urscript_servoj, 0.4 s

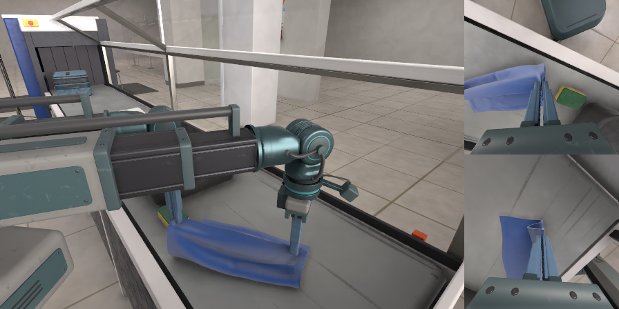R joints 65 81 80 0 -90 -139, 287 -681 122, 0 0 -100, -96 27 0, 3. L joints -62 121 122 0 -89 46, 350 -403 123, 0 -1 -100, 28 96 -1, 4. Torso joints 622. Camera -139 -611 529, 90 13 -42, 13 -99 -1
servoj([1.1357, 0.081, 0.080, -0.0002, -1.5664, -2.4290]) # right
rq_move(246) # right
servoj([-1.0873, 0.121, 0.122, 0.0012, -1.5617, 0.8047]) # left
rq_move(243) # left
set_torso([0.622])

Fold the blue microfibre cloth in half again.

servoj([1.1361, 0.081, 0.080, -0.0019, -1.5665, -2.4294]) # right
rq_move(255) # right
servoj([-1.0879, 0.121, 0.122, -0.0001, -1.5636, 0.8053]) # left
rq_move(255) # left
set_torso([0.646])
